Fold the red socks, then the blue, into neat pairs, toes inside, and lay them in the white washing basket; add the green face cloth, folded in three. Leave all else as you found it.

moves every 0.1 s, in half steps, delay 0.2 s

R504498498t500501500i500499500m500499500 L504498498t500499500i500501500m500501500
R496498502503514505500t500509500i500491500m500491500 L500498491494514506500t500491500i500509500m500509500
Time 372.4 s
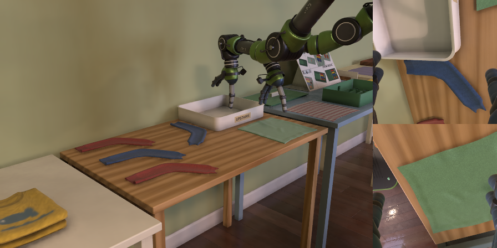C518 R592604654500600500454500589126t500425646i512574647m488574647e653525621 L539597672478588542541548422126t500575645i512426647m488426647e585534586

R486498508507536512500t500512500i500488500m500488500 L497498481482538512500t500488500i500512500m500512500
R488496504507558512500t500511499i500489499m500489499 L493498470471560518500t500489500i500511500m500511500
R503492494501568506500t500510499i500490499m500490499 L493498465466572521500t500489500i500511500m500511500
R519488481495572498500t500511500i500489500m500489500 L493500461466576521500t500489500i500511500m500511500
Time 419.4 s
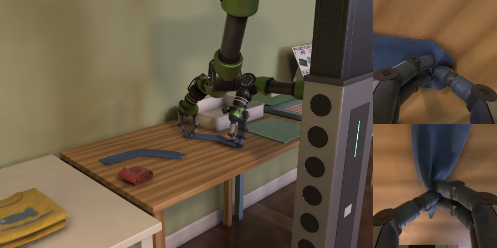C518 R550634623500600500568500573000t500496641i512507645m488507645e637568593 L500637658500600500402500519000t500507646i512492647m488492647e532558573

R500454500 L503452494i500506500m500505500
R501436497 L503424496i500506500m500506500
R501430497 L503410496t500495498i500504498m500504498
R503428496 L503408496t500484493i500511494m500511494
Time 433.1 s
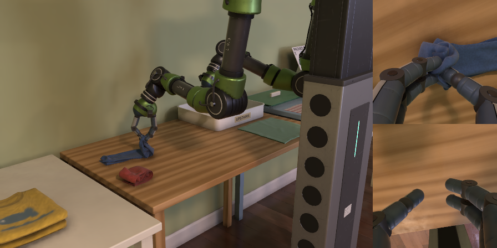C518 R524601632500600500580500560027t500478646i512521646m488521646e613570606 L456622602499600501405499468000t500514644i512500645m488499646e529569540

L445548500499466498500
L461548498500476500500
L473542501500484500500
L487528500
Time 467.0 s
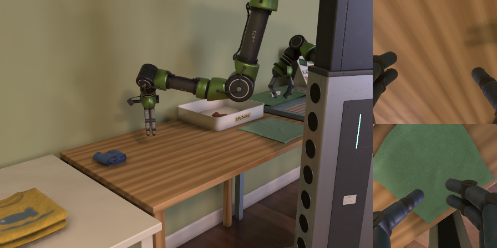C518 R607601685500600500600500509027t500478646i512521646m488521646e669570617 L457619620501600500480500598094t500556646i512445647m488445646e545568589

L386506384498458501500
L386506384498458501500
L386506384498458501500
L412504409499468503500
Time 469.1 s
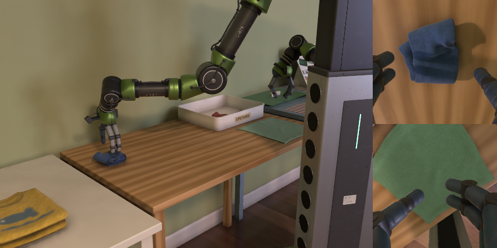C518 R607601685500600500600500509027t500478646i512521646m488521646e669570617 L426627590500600500444500583110t500564646i512437647m488437647e521559582

L500542496
L503536496
L504530498
L504522498
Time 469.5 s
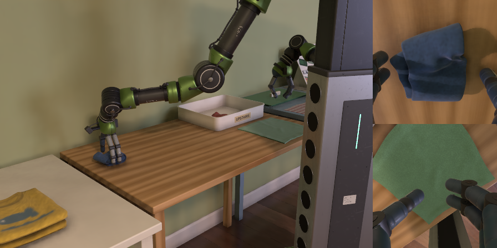C518 R607601685500600500600500509027t500478646i512521646m488521646e669570617 L426635589500600500445500583116t500567646i512434647m488435647e519558582

L502510499
hold
hold
hold
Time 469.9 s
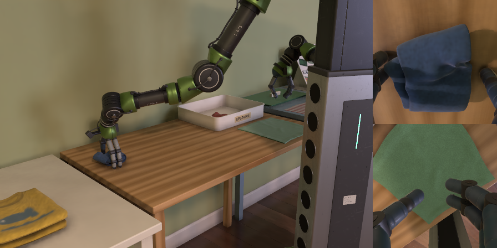C518 R607601685500600500600500509027t500478646i512521646m488521646e669570617 L426638589500600500444500583116t500567646i512434647m488435647e518558582

Lt500492500i500507500m500509500
Lt500488500i500511500m500512500
Lt500489500i500511500m500512500
Lt500489500i500511500m500512500
Lt500489500i500512500m500513500
L502498499t500489500i500512500m500513500
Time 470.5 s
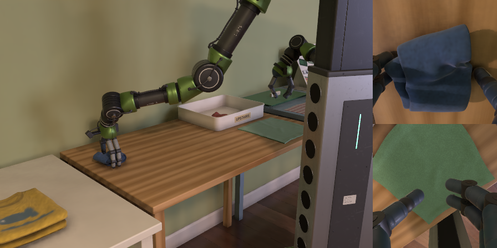C518 R607601685500600500600500509027t500478646i512521646m488521646e669570617 L426638589500600500444500583094t500556646i512443647m488446646e518558582

Lt500489500i500512500m500513500
Lt500489500i500512500m500512500
Lt500488500i500512500m500512500
Lt500488500i500512500m500512500
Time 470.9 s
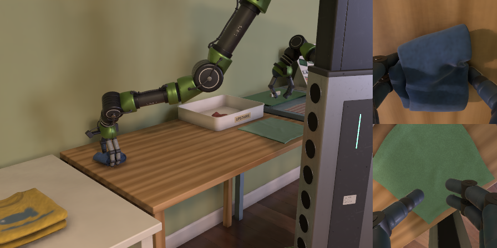C518 R607601685500600500600500509027t500478646i512521646m488521646e669570617 L426637589500600500444500583067t500543646i512456646m488461646e518558582

Lt500488500i500512500m500512500
Lt500487500i500512500m500512500
Lt500487499i500512500m500512500
Lt500487499i500512500m500512500
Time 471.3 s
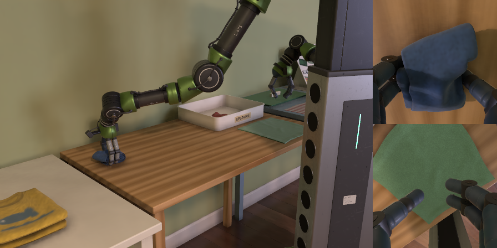C518 R607601685500600500600500509027t500478646i512521646m488521646e669570617 L426637589500600500444500583040t500530646i512470647m488474647e518558582

L502498499t500488500i500512500m500507500
L502498499t500495500i500511500m500505500
Lt500495500i500506500m500505500
Lt500498499i500502499m500502499
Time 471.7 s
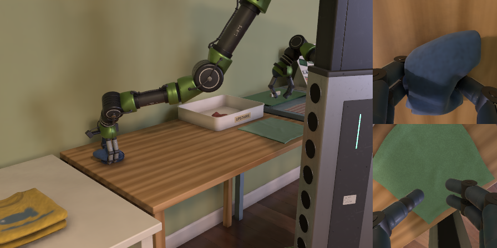C518 R607601685500600500600500509027t500478646i512521646m488521646e669570617 L426637589500600500444500583015t500516646i512483647m488485647e518558582

Lt500488496i500507497m500509497
Lt500481491i500514494m500515494
Lt500480491i500515494m500516494
Lt500484492i500513494m500513494
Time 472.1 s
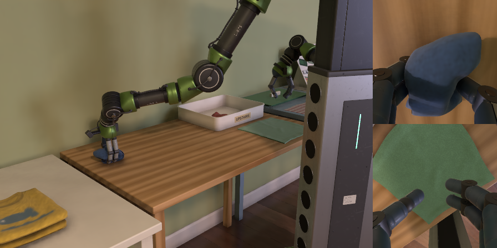C518 R607601685500600500600500509027t500478646i512521646m488521646e669570617 L426637589500600500444500583008t500512645i512487646m488487647e518558582

Lt500486494i500512495m500512495
Lt500483491i500515493m500515493
L502494499t500479488i500518492m500518491
L502482499t500478488m500519491
L502454499
L505428502500502500500
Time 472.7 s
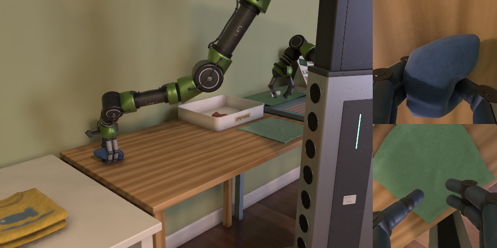C518 R607601685500600500600500509027t500478646i512521646m488521646e669570617 L426637589500600500444500583004t500509643i512487646m488488646e519558582

L518414513500504500500
L536418528500508500500
L557430551500516500500
L577444572500522500500
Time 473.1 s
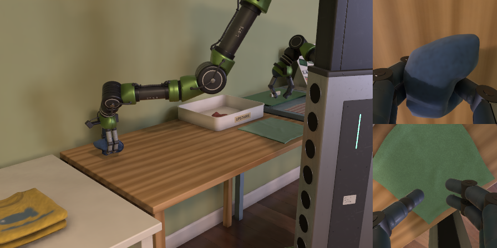C518 R607601685500600500600500509027t500478646i512521646m488521646e669570617 L428625591500600500446500584004t500509643i512487646m488488646e523560583

L590454588502526499500
L597460591501528497500
L599460592501528497500t500480489i500518492
L600462594500528500500
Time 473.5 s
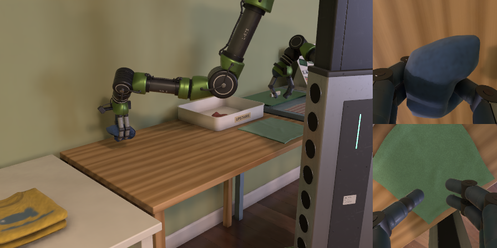C518 R607601685500600500600500509027t500478646i512521646m488521646e669570617 L440617604499600500457500590004t500509643i512487646m488488646e535565586

L600462594502528499500
L600466594502528499500
L600474594502528499500
L601484595502530499500
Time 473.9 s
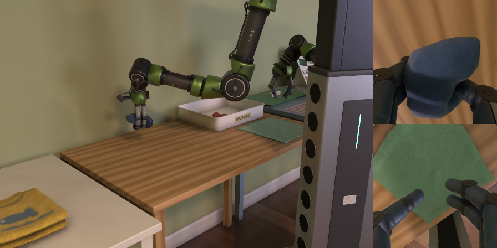C518 R607601685500600500600500509027t500478646i512521646m488521646e669570617 L456611619499600500472500596003t500508643i512488646m488488646e546568589

L604490596502530499500
L604494596502530499500
L604496596500530500500
L602498597500530500500
